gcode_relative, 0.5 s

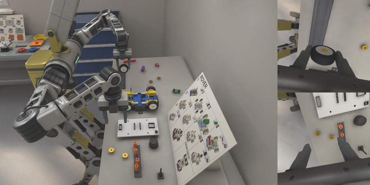R 330 -366 177, 0 1 -100, 100 2 0, 66. L 345 161 127, 0 1 -100, 100 1 0, 57. Base. Camera 419 -968 753, 1 81 -59, 100 -4 -3

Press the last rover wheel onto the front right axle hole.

T2 G91 G1 X17.2 Y-106.8 Z19.7 A0.0 B-0.2 C-0.5 S46.7
